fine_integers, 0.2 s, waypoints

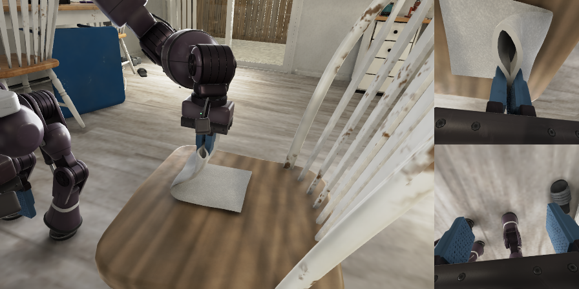R 546 -220 533, 0 0 -100, 0 -100 0, 94. L 740 101 555, -4 0 -100, -99 -10 4, 6. Camera 932 -378 836, -29 83 -47, 94 35 5
54617,-21963,53295,-31413,20,23,9400,74022,10146,55487,23114,-20841,-429,567

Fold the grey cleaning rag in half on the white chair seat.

54626,-21981,53279,-31406,17,31,9400,76829,10420,53665,22300,-19928,-1973,0
